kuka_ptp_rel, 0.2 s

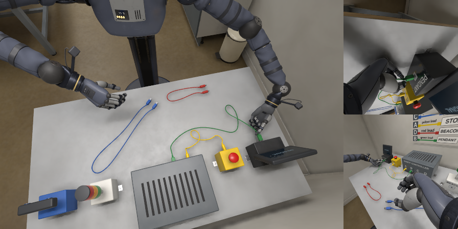R joints -64 130 47 124 138 -12 6, 405 -45 233, -39 57 -72, 82 57 0, 26, tips 15 26 124, 21 67 125, 4 68 125, -12 68 122, -28 70 109. L joints 12 63 -21 52 132 -55 87, 534 562 46, 82 -58 0, 0 0 100, 0, tips 15 -35 125, 16 -57 126, 6 -44 74, -10 -40 66, -21 -40 59. Torso joints 782. Base. Camera 751 124 826, -38 4 -92, 5 100 2

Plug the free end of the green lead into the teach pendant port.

R: GRIP(25.6)
L: PTP_REL {A1 0.52, A2 -0.21, A3 -0.18, A4 -0.47, A5 -0.26, A6 -0.22, A7 -0.02}
L: SET_thumb({thumb_x 0.0, thumb_y -3.0, thumb_z -0.1})
L: SET_index({index_x 0.5, index_y 3.2, index_z -0.7})
